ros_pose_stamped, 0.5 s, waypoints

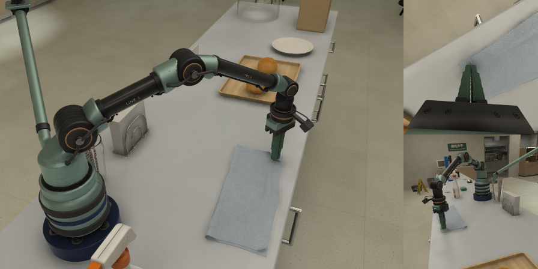R 565 28 23, 0 0 -100, -98 -22 0, 2. Camera 47 -614 705, 32 73 -60, 92 -40 -1
pose: {position: {x: 0.5653, y: 0.0280, z: 0.0231}, orientation: {x: -0.781, y: 0.625, z: -0.001, w: 0.001}}
gripper: {position: 0.0019}

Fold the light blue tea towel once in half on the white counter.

pose: {position: {x: 0.5577, y: 0.0262, z: 0.0193}, orientation: {x: -0.781, y: 0.625, z: -0.001, w: 0.001}}
gripper: {position: 0.0249}
